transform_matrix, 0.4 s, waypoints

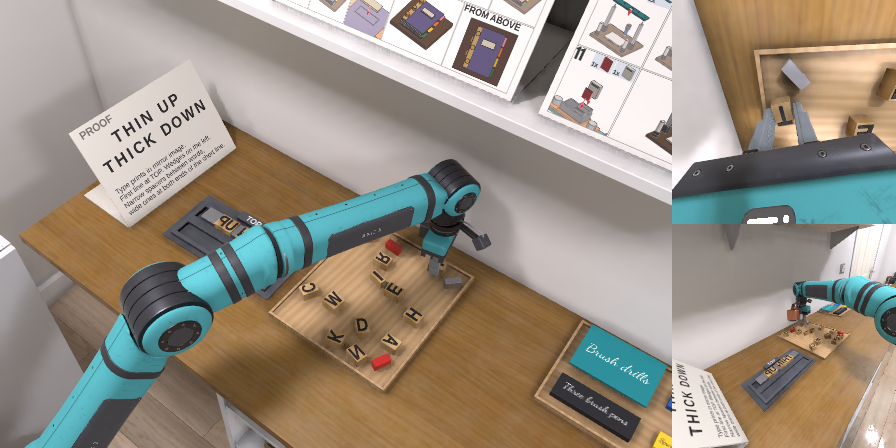R 875 -443 31, 0 0 -100, -100 -8 0, 26. Base. Camera 13 -717 1137, 57 34 -75, 52 -85 1
matrix: 0.076 -0.997 0.003 0.875 -0.997 -0.076 -0.001 -0.443 0.002 -0.003 -1.000 0.031; gripper: 0.026
base: 0.000 0.000 0.000

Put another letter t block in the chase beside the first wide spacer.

matrix: 0.076 -0.997 -0.001 0.875 -0.997 -0.076 0.004 -0.443 -0.004 0.001 -1.000 0.030; gripper: 0.018
